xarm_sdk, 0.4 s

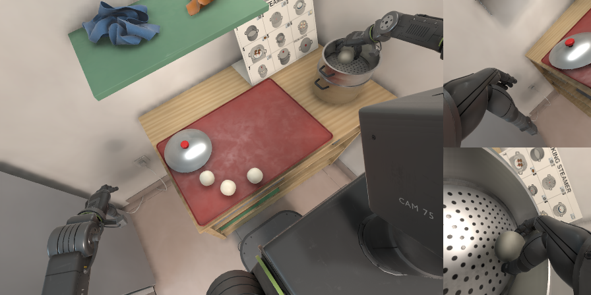R 517 -620 134, 8 -23 -97, 94 34 -1, 60, tips 12 3 105, 20 75 105, 5 76 105, -8 34 52, -18 34 47. L 449 405 208, 9 -1 -100, -99 14 -9, 81, tips 13 10 103, 18 -89 104, 3 -90 105, -11 -90 102, -24 -88 86. Base. Camera 133 146 793, 44 -15 -89, -53 -84 -13
right.set_servo_cartesian([517.1, -620.3, 134.0, -179.7, 14.1, 109.7])
right.set_gripper_position(630)
right.move_thumb(12.1, 3.1, 104.6)
right.move_index(20.3, 75.3, 105.5)
right.move_middle(5.4, 75.6, 105.3)
right.move_ring(-8.5, 34.1, 52.4)
right.move_little(-18.4, 33.8, 46.8)
left.set_servo_cartesian([448.6, 404.7, 208.2, -174.9, -0.1, -98.0])
left.set_gripper_position(850)
left.move_thumb(12.7, 10.3, 103.3)
left.move_index(17.7, -89.0, 104.3)
left.move_middle(3.3, -89.5, 105.2)
left.move_ring(-10.5, -90.1, 102.1)
left.move_little(-23.7, -87.9, 85.7)
base.move(0.0, 0.0, 0.0)

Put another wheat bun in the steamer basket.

right.set_servo_cartesian([517.5, -619.8, 168.1, -179.7, 14.1, 109.6])
right.move_thumb(13.0, 3.3, 104.6)
right.move_index(20.3, 75.4, 105.5)
right.move_middle(5.3, 75.8, 105.3)
right.move_ring(-8.5, 34.1, 54.3)
right.move_little(-17.2, 32.9, 49.9)
left.set_servo_cartesian([448.6, 404.8, 208.2, -174.8, -0.1, -98.0])
base.move(0.0, -0.1, 0.0)
